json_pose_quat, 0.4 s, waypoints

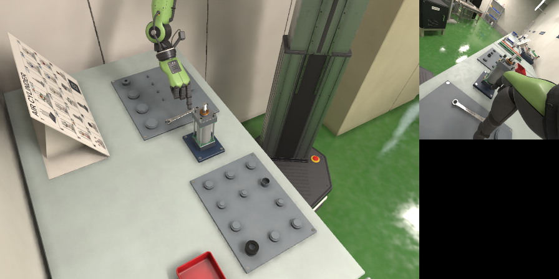R 227 -515 95, 1 -2 -100, 81 59 0, 72, tips 15 -12 123, 15 105 124, 6 44 74, -10 40 66. Base. Camera 1063 -399 881, -64 -1 -77, -5 100 3
{"arm": {"position": [0.227, -0.515, 0.095], "rotation": [0.011, 0.453, 0.891, -0.007], "gripper": 0.072, "thumb": [0.015, -0.012, 0.123], "index": [0.015, 0.105, 0.124], "middle": [0.006, 0.044, 0.074], "ring": [-0.010, 0.040, 0.066]}, "base": [0.000, 0.000, 0.000]}

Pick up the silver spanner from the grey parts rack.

{"arm": {"position": [0.228, -0.515, 0.032], "rotation": [0.008, 0.451, 0.893, -0.004], "gripper": 0.071, "thumb": [0.015, -0.012, 0.124]}}
